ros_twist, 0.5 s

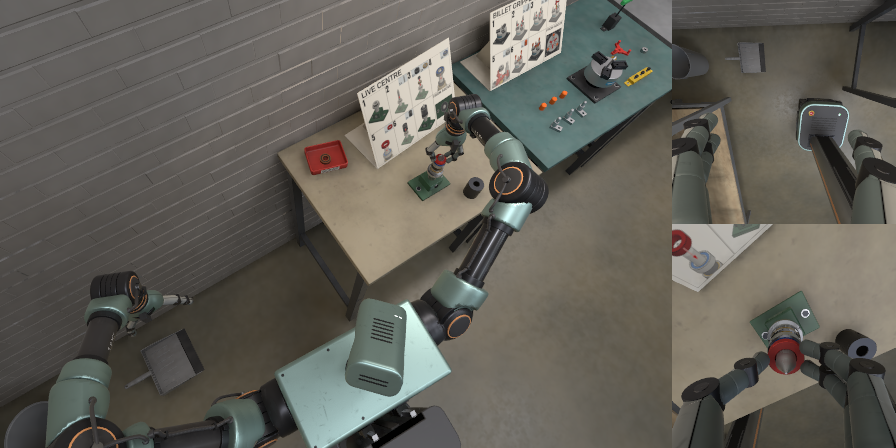R 501 -582 172, 0 0 -100, -38 -93 0, 30, tips 0 -23 145, 12 23 146, -12 24 146. L 411 361 230, 0 0 -100, 0 -100 0, 126, tips 0 75 145, 12 -74 147, -12 -74 147. Base. Camera 37 102 1248, 35 -23 -91, -48 -88 4

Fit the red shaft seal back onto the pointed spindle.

right_twist: {linear: {x: 0.000, y: -0.001, z: -0.012}, angular: {x: 0.00, y: 0.00, z: 0.00}}
right_gripper: {position: 0.036}
right_thumb: {thumb_x: 0.000, thumb_y: -0.022, thumb_z: 0.005}
right_index: {index_x: 0.000, index_y: 0.018, index_z: 0.003}
right_middle: {middle_x: 0.000, middle_y: 0.018, middle_z: 0.003}
left_twist: {linear: {x: 0.000, y: 0.000, z: 0.000}, angular: {x: 0.00, y: 0.00, z: 0.00}}
left_gripper: {position: 0.126}
left_thumb: {thumb_x: 0.000, thumb_y: 0.000, thumb_z: 0.000}
left_index: {index_x: 0.000, index_y: 0.000, index_z: 0.000}
left_middle: {middle_x: 0.000, middle_y: 0.000, middle_z: 0.000}
cmd_vel: {linear: {x: 0.000, y: 0.000}, angular: {z: 0.000}}
